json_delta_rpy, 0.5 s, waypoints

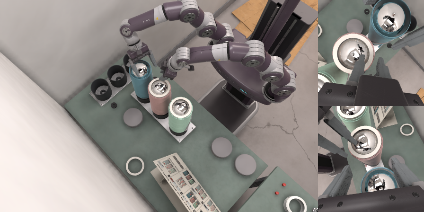R 472 -331 426, 11 55 -83, 98 -20 0, 88. L 432 -252 409, 24 -34 -91, -82 -58 0, 28. Base. Camera 830 188 1574, -22 -27 -94, -71 70 -4

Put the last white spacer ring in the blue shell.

{"right": {"position": {"x": 0.0, "y": 0.1, "z": 0.0}}, "left": {"position": {"x": -8.6, "y": 24.5, "z": 11.7}, "rotation": {"roll": 0.0, "pitch": 0.1, "yaw": 0.0}, "grip": 0.35}, "base": {"forward": 0.1, "left": 0.1, "turn_left": 0.0}}
